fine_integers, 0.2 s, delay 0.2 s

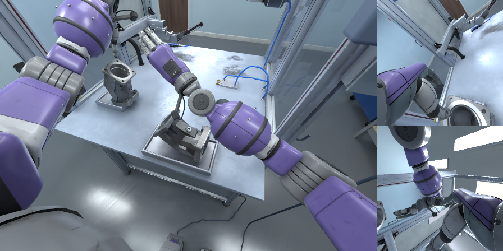R 465 268 330, 76 64 -13, -27 49 83, 96, tips 15 -12 123, 21 101 126, 4 106 125, -13 106 121. L 570 530 272, -7 23 -97, -72 -68 -11, 61, tips 15 -9 124, 21 -85 125, 4 -85 125, -13 -86 121. Camera 74 25 531, 60 21 -77, 33 -94 0
46536,26827,33034,2696,18499,12198,9600,1486,-1183,12285,2113,10130,12562,445,10633,12471,-1295,10636,12137,57002,52964,27201,-27163,11508,2218,6149,1481,-864,12399,2126,-8502,12475,443,-8524,12484,-1262,-8583,12130

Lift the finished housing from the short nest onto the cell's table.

45324,33607,29473,-3745,14264,6259,9581,1482,-1183,12284,2139,10551,12396,446,10629,12476,-1294,10649,12134,57007,52966,27151,-27166,11514,2229,6143,1483,-836,12398,2132,-8444,12476,444,-8542,12486,-1259,-8602,12130
